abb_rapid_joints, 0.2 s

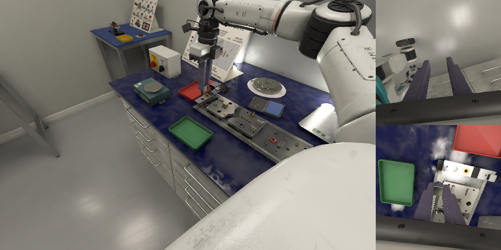R joints 107 49 -108 64 -78 91 1, 555 -411 146, 0 1 -100, 22 -98 -1, 19. L joints 111 61 -94 125 107 -96 154, 351 238 179, 0 0 -100, 100 -3 0, 35. Torso joints 374. Base. Head -34 46. Camera 136 -46 484, 57 -39 -72, -57 -82 0
T_ROB_R: MoveAbsJ [107.1,49.0,-107.8,64.1,-77.5,90.8,1.0], vmax, fine, tool0;
T_ROB_R: g_MoveTo 19.0;
T_ROB_L: MoveAbsJ [111.3,60.6,-93.5,125.3,107.2,-96.0,153.9], vmax, fine, tool0;
T_ROB_L: g_MoveTo 35.1;
Set_torso [374.1];
Set_base [0.0,0.0,0.0];
Set_head [-34.4,45.8];

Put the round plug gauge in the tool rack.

T_ROB_R: MoveAbsJ [104.3,45.0,-107.6,52.1,-77.5,90.2,-3.3], vmax, fine, tool0;
T_ROB_R: g_MoveTo 14.3;
T_ROB_L: MoveAbsJ [111.4,60.6,-93.5,125.3,107.2,-96.0,153.9], vmax, fine, tool0;
